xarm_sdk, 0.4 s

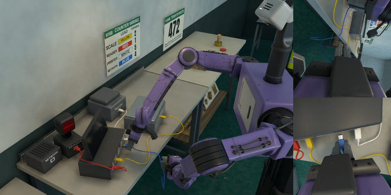R 617 -83 49, 34 -4 -94, -11 -99 0, 16. L 439 21 68, 35 -84 -42, -8 -47 88, 7. Base. Camera 466 991 992, 5 -85 -52, -100 -7 1
right.set_servo_cartesian([616.9, -82.9, 49.0, 180.0, -20.0, -6.5])
right.set_gripper_position(144)
left.set_servo_cartesian([439.4, 20.9, 68.0, 115.4, -13.5, 16.5])
left.set_gripper_position(63)
base.move(0.0, 0.0, 0.0)

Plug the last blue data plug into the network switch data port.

right.set_servo_cartesian([623.9, -84.3, 47.8, 180.0, -20.0, -6.5])
right.set_gripper_position(4)
left.set_servo_cartesian([439.5, 21.0, 68.2, 115.4, -13.4, 16.5])
left.set_gripper_position(0)
base.move(-0.1, 0.0, 0.0)
